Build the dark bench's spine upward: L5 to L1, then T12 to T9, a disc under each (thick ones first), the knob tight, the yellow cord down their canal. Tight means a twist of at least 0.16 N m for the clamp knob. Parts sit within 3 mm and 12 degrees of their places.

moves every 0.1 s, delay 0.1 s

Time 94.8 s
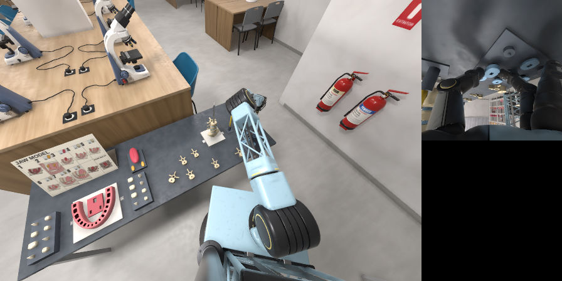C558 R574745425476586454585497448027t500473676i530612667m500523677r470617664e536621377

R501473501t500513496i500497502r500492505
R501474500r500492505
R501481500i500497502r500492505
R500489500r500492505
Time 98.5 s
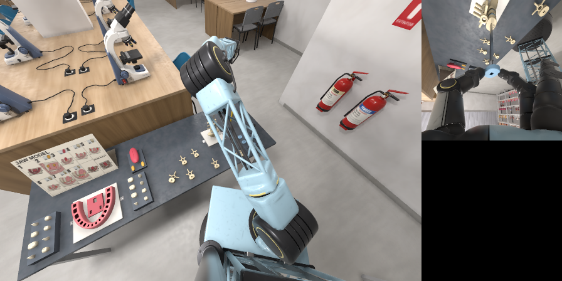C558 R506653420473586456582496442027t500473675i530607671m500523677r470595677e498562342

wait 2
R500502500501499501500
R500504499
R501506499
R501508500500499500500
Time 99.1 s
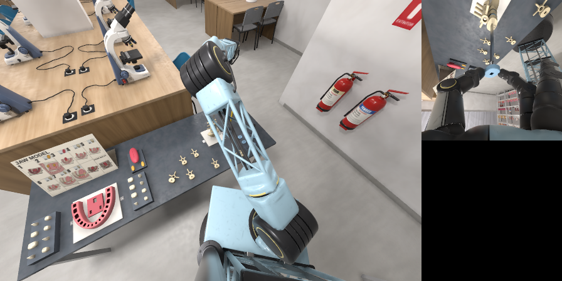C558 R506655420473586457582497443027t500473675i530607671m500523677r470595677e498563342

R501510500
R500510500
R500509500
R500508500
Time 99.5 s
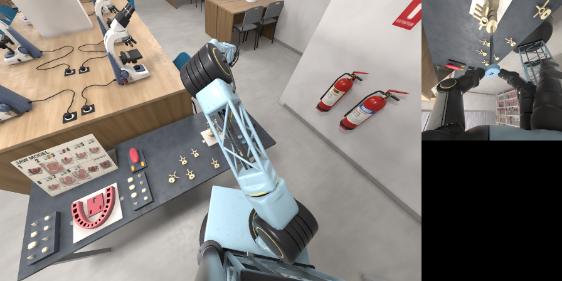C558 R506659420473586456583497444027t500473675i530607671m500523677r470595677e498564343

R501506500
R501503499
hold
R500500500
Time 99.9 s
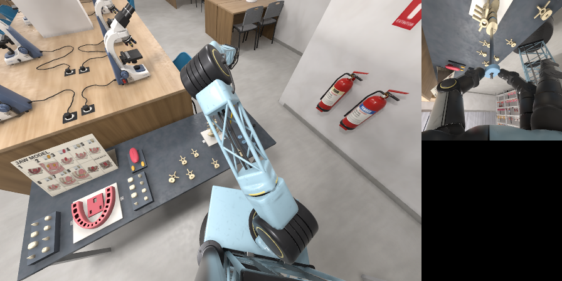C558 R506661420473586456583497444027t500473676i530607671m500523677r470595677e497565343

hold
hold
R500506500
R500513500e496507502
R500522501e495512505
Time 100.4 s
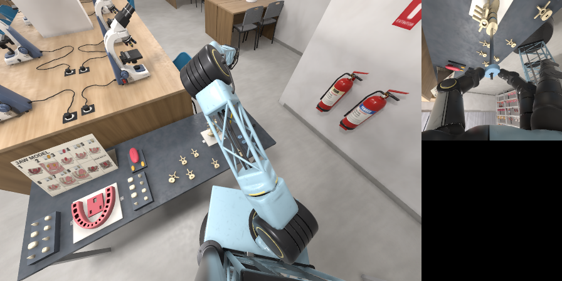C558 R506664420473586457583497444027t500473676i530607671m500523677r470595677e497566344

R500528501e495515507
R500533501501500500500
R499536501
R499538500
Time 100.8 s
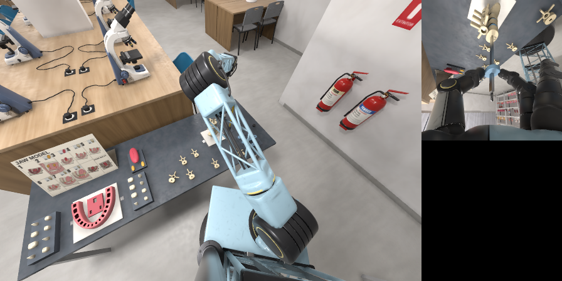C558 R506676420473586457583498444027t500474675i530607671m500523677r470595677e495573347

R500538500e496520509
R501538500e495522509
R501536501
R500530500
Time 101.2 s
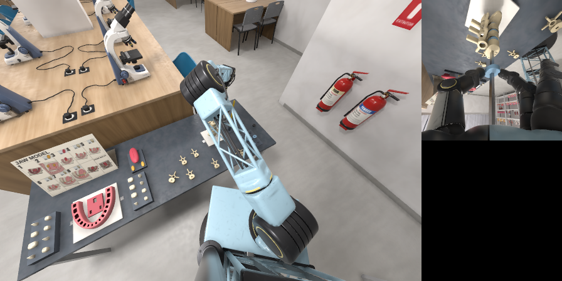C558 R506694420473586457583497444026t500474675i530607671m500524677r470595677e494582351

R500523500
R500514500
R501508500
hold
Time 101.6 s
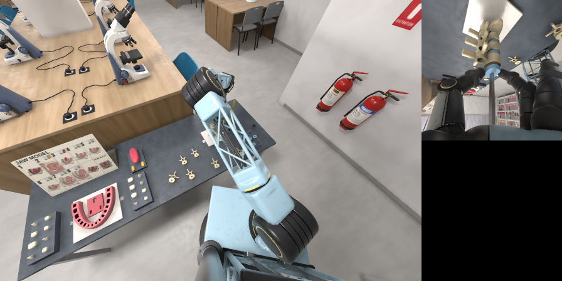C558 R506701420473586457583498444026t500474675i530607671m500524677r470595677e494586353

hold
hold
R501500500t500510497m500485495
R501501500t500503499m500495499
Rt500499500m500501500
